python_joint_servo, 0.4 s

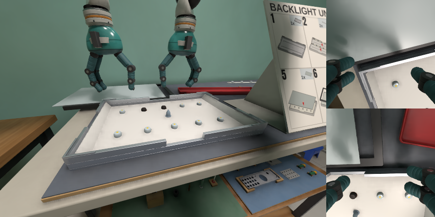R joints 126 60 -110 92 -66 65 -40, 546 -167 895, 0 6 -100, -1 -100 -6, 76, tips 0 -52 146, 12 43 144, -12 40 142. L joints 111 41 -79 81 -84 85 -45, 549 40 897, 0 -4 -100, -31 -95 4, 78, tips 0 51 146, 12 -44 147, -12 -44 147. Torso joints 418. Base. Head -14 26. Camera 190 -22 980, 87 -22 -44, -25 -97 0
right.servo_j([2.202, 1.040, -1.913, 1.604, -1.157, 1.136, -0.703])
right.gripper.move(0.076)
right.move_thumb(0.000, -0.052, 0.146)
right.move_index(0.012, 0.043, 0.144)
right.move_middle(-0.012, 0.040, 0.142)
left.servo_j([1.929, 0.722, -1.373, 1.415, -1.464, 1.475, -0.779])
left.gripper.move(0.078)
left.move_thumb(0.000, 0.051, 0.146)
left.move_index(0.012, -0.044, 0.147)
left.move_middle(-0.012, -0.044, 0.147)
torso.move(0.418)
base.move(0.000, 0.000, 0.000)
head.move(-0.249, 0.452)

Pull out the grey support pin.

right.servo_j([2.255, 1.229, -1.970, 1.888, -1.256, 1.127, -0.600])
right.gripper.move(0.047)
right.move_thumb(0.000, -0.038, 0.136)
right.move_index(0.012, 0.024, 0.131)
right.move_middle(-0.012, 0.023, 0.131)
left.servo_j([1.986, 0.550, -1.386, 1.483, -1.477, 1.512, -0.689])
left.gripper.move(0.057)
left.move_thumb(0.000, 0.041, 0.145)
left.move_index(0.012, -0.036, 0.146)
left.move_middle(-0.012, -0.037, 0.146)
